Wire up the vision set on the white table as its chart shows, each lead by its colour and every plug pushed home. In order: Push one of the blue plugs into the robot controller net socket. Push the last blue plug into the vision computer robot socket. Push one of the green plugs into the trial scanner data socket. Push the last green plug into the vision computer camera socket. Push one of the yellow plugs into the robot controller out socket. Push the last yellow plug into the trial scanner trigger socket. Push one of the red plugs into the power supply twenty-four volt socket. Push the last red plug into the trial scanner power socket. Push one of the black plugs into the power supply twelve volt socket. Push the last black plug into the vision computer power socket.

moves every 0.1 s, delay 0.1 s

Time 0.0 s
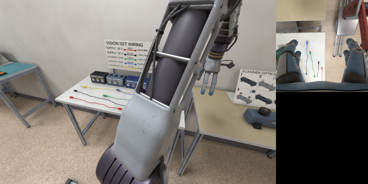C535 R588579384500600500472500404126t518426647i518574647m482574647r482426647e528484318 E426535

hold
E508501
E530504
E562508
E595512
E623515
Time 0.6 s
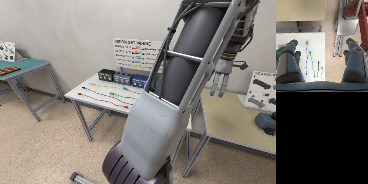C535 R603578374500600500462500407126t518426647i518574647m482574647r482426647e537483315 E432535

E641517
E648518
E642518
E625516
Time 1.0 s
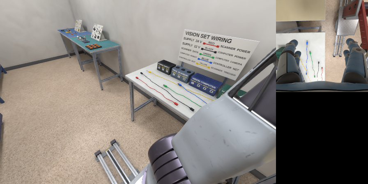C540 R669577282500600500414500448126t518426647i518574647m482574647r482426647e580482274 E469540

E597512
E561508
hold
hold
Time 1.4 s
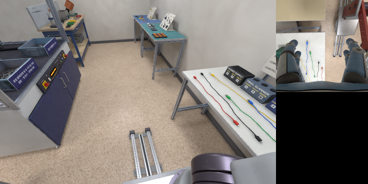C543 R676576214500600500401500484126t518426647i518574647m482574647r482426647e591481240 E491543

hold
hold
hold
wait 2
B501500497
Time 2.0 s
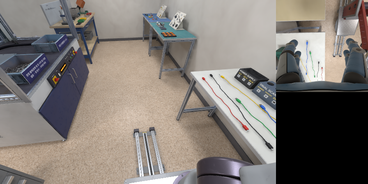C543 R675576206500600500401500488126t518426647i518574647m482574647r482426647e591481236 E493543

B503500492
B506500485
B510500478
B513500471
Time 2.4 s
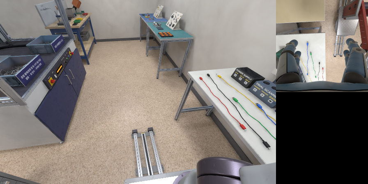C543 R675576206500600500401500488126t518426647i518574647m482574647r482426647e591481236 E493543

B516501464
B518502458
B521502452
B525502447
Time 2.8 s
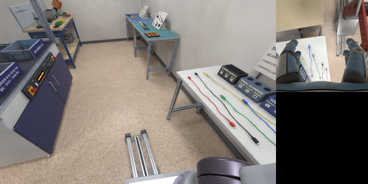C543 R675576206500600500401500488126t518426647i518574647m482574647r482426647e590481235 E493543

B528504441
B531507436
B534509432
B536511428
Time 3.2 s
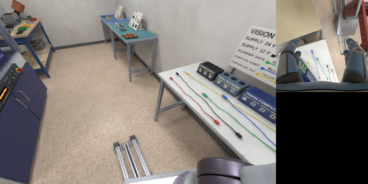C543 R675576206500600500401500488126t518426647i518574647m482574647r482426647e591481235 E493543

B538514424
B539517421
B541520419
B541523417
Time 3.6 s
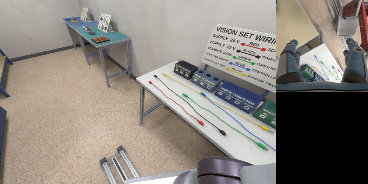C543 R675576206500600500401500488126t518426647i518574647m482574647r482426647e591481235 E493543

B540527415
B538530414
B537532414
B535533415
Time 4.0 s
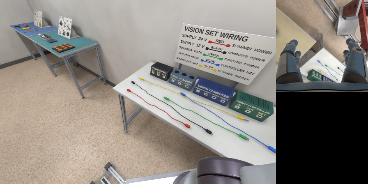C543 R675576206500600500401500488126t518426647i518574647m482574647r482426647e592481235 E493543

B532535416
B528537417
B525537419
B522536421
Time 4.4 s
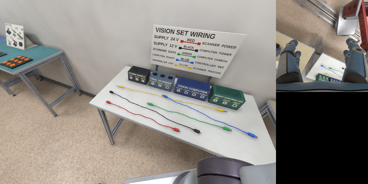C543 R675576206500600500401500488126t518426647i518574647m482574647r482426647e591481236 E493543

B519535425
B516534428
B512532433
B509530437
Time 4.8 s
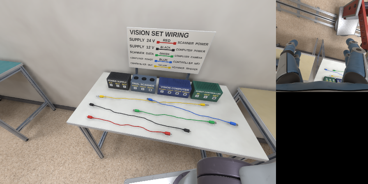C543 R675576206500600500401500488126t518426647i518574647m482574647r482426647e592481236 E493543

B507527442
B506524447
B504520453
B502517459
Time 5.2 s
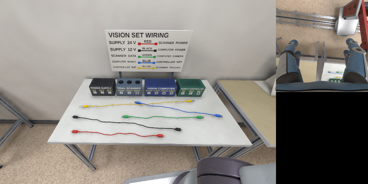C543 R675576206500600500401500488126t518426647i518574647m482574647r482426647e591481236 E493543

B501515466
B501512472
B501509479
B500506486
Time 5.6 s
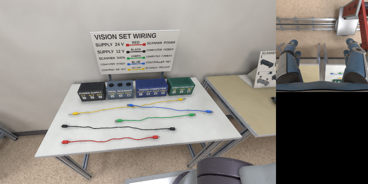C543 R675576206500600500401500488126t518426647i518574647m482574647r482426647e591481236 E493543

B500503493
hold
hold
hold
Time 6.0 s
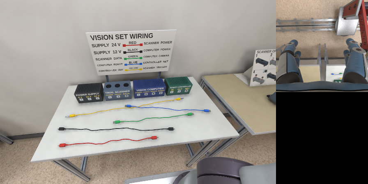C543 R675576206500600500401500488126t518426647i518574647m482574647r482426647e591481236 E493543

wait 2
R500501500
R500505502e500505503
R500512503e500514506
R499520503e501522508
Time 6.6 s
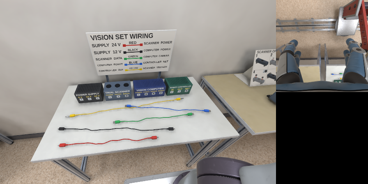C543 R675576206500600500401500488126t518426647i518574647m482574647r482426647e591481236 E493543

R500526501e502525508
R500525500e502525507
R500522500e502524507
R500521499e501524506
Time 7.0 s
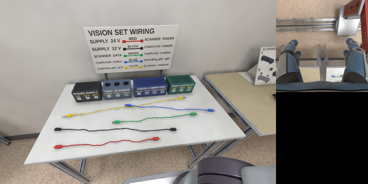C543 R675577202500600500401500488126t518426647i518574647m482574647r482426647e592482233 E493543

R500521499e501524505
R500520498e501524505
R501518498e501524505
R501514498e500523505
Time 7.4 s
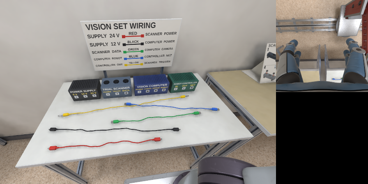C543 R676577196500600500401500488126t518426647i518574647m482574647r482426647e594483231 E493543

R500507498
hold
hold
R500501501
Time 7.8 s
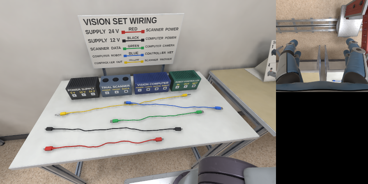C543 R676575193500600500401500488126t518426647i518574647m482574647r482426647e594484230 E493543

hold
R499500502t500502500i500499500m500499500r500501500
R495501510500499500500t500505500i500495500m500495500r500505500
R491503520500497500500t500508500i500492500m500492500r500508500
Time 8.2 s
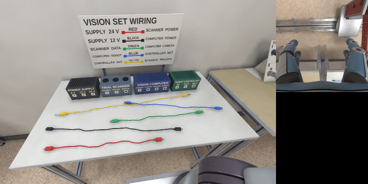C543 R676575194500600500401500488126t518427647i518573647m482573647r482427647e594484230 E493543

R486504531500493500500t500510500i500490500m500490500r500510500
R482504539500487500500t500510500i500490500m500490500r500510500
R480504543500479500500t500508500i500489500m500489500r500511500
R480505544500472500500t500506500i500489500m500489500r500511500
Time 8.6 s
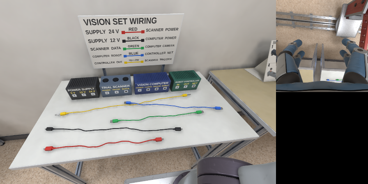C543 R670577208500600499404500474105t518440647i518561647m482561647r482439647e588479236 E493543

R481505541501469500500t500505500i500489500m500489500r500511500
R482504537501468500500t500505500i500489500m500489500r500511500
R483504535500468500500t500507500i500489500m500489500r500511500
R483504536500468500500t500508500i500489500m500489500r500511500
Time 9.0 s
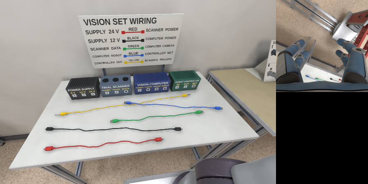C543 R661579227501600499430500429082t518448647i518546647m482546647r482454647e578474245 E493543

R484504535501468500500t500508500i500489500m500489500r500511500
R484504535501468501500t500508500i500489500m500489500r500511500
R484504535500468501500t500509500i500488500m500488500r500512500
R484504535500468500500t500509500i500488500m500488500r500512500
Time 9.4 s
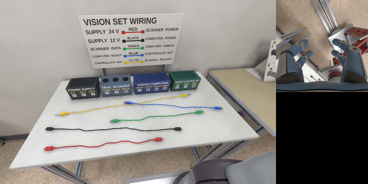C543 R654581242500600499471499404059t518458647i518533647m482533647r482467647e573471250 E493543

R483504535501468500500t500509500i500494500m500494500r500506500
R483504535501468500500t500510500i500494500m500494500r500506500
R484504535501468500500t500511500
R484504535501468500500t500505499i500498499m500498499r500502499
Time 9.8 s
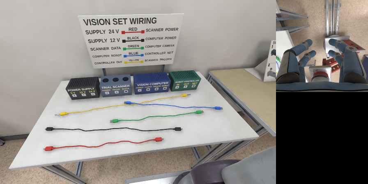C543 R648583255501600500512500401041t518468647i518525647m482525647r482475647e568470253 E493543

R484504535500468500500t500509498i500486496m500486496r500515496
R483504535500468500500t500502500i500499500m500499500r500501500
R484504535501468501500t500502500i500497500m500497500r500502500
R484504535501468501500t500501501i500506502m500506502r500494502
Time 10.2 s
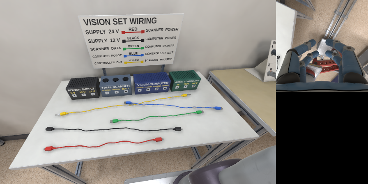C543 R641585271501600500557499418027t518476646i518518646m482518646r482482646e564469257 E493543

R484504535501468500500
R483504535500468500500t500501500r500497500
R483504535500468500500i500501500m500501500
R484504535501468501500
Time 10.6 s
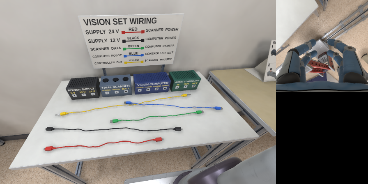C543 R634586286500600499589499454030t518477647i518523647m482523647r482478647e562469260 E493543

R484504535501468501500
R484505535501468500500
R484504535501468500500
R484504535501468500500
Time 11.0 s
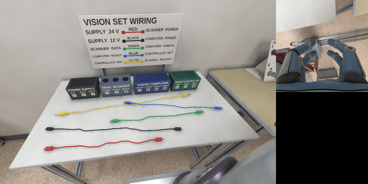C543 R627588301500600500600500500030t518477646i518523647m482523647r482477646e561469264 E493543

R484504535500468500500
R484504535500468501500
R484504535501468501500
R483504535501468500500
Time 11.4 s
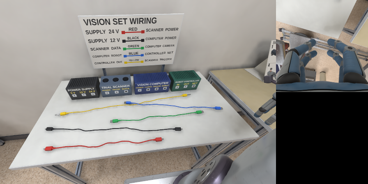C543 R620590316500600499588500547030t518477646i518523647m482523647r482477646e561470269 E493543

R483504535501468500500
R484505536500468501500
R484504535500468501500
R483505536501468500500
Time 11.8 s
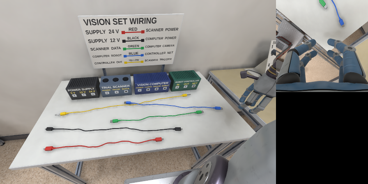C543 R613592332500600499557501582030t518477646i518523647m482523647r482477646e562471276 E493543

R482504540501469500500
R480505544500471500500
R480505543500478500500
R482505539501485501500
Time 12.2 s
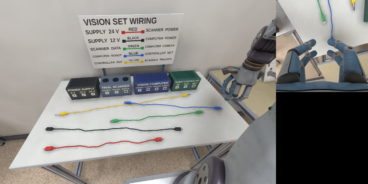C543 R605594349501600499516501599030t518477646i518523647m482523647r482477646e563474285 E493543

R486504531501492501500
R490503522501497500500
R494501512
hold
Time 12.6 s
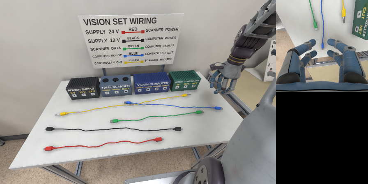C543 R600595361500600500505500600030t518477646i518523647m482523647r482477646e563477294 E493543

hold
hold
R506509499
R512519498
R518529498500501500500
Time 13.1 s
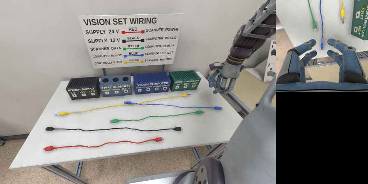C543 R601598361500600500505500600030t518477646i518523647m482523647r482477646e565479296 E493543

R521533497
R522535498500501500500
R520532498500502500500
R517527498
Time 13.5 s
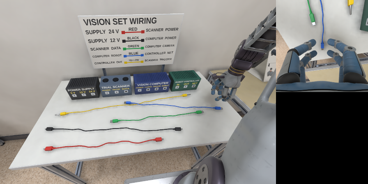C543 R609610360500600500507500600030t518477646i518523647m482523647r482477646e571483302 E493543

R513520498
R507511499
hold
hold
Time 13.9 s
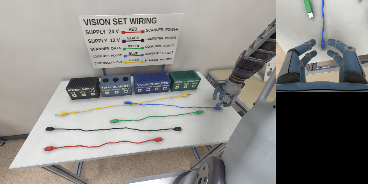C543 R614619360500600500508500600030t518477646i518523647m482523647r482477646e577488306 E493543

hold
R499509501t500503500i500497500m500497500r500503500
R499519501t500504499i500494498m500494498r500505499
R499526501t500512496i500481493m500481493r500517494
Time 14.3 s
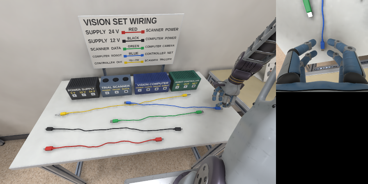C543 R614623360500600500508500600025t518479646i518520646m482520646r482479646e578490308 E493543

R500526500t500501500i500499500m500499500r500501500
R500523501t500504500i500494499m500494499r500506499
R500518500t500495502i500509503m500509503r500493503
R499510500t500497501i500506502m500506502
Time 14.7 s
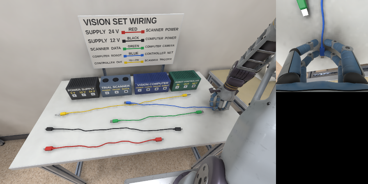C543 R614631360500600500508500600013t518484645i518513645m482514645r482485645e581494312 E493543

Rm500507502r500495502
R500502500i500504501r500495502
Rt500498501i500504501m500506502
Rt500497501i500504501r500495502
R500501499i500504501
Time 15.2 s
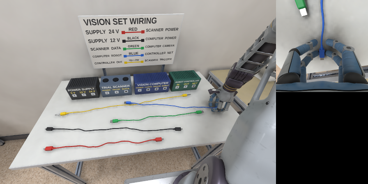C543 R614633360500600500508500600022t518481646i518519646m482518646r482482646e582495313 E493543

R501500499t500500501i500501501m500502501r500499501
Rt500504500i500496500m500496500r500504500
R500502500t500505500i500495500m500495500r500505500
Rt500506500i500495500r500505500
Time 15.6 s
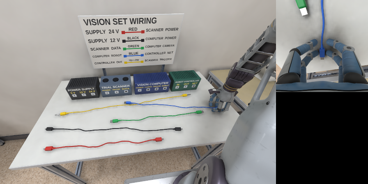C543 R614633360500600500508500600018t518483647i518517646m482517646r482484646e582495313 E493543

Rt500505500i500495500m500495500r500505500
Rt500505500i500495500m500495500r500505500
Rt500505500i500495500m500499500r500501500
Rt500505500i500495500m500501500
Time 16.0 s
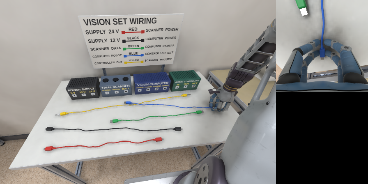C543 R614632360500600500508500600008t518488647i518513647m482515647r482486647e582495313 E493543

Rt500505500i500495500
R500502500t500505500i500495500
Rt500506500i500494500
Rt500507500m500499500
